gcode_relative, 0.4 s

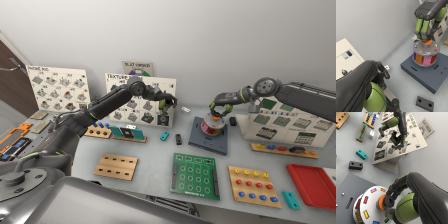R 515 -130 180, 4 0 -100, 29 96 1, 21, tips 15 27 124, 24 64 125, 6 62 125, -10 42 56, -22 42 51. L 479 102 168, -20 -37 -91, -89 46 1, 30, tips 16 -16 108, 16 -78 108, 6 -43 74, -10 -40 66, -21 -39 60. Base. Camera 99 19 607, 64 16 -75, 25 -97 0

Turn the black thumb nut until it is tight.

T1 G91 G1 X0.3 Y-1.1 Z0.0 A0.1 B-0.2 C-16.6 S6.6
T2 G91 G1 X0.0 Y0.0 Z0.0 A0.0 B0.0 C0.0 S30.6
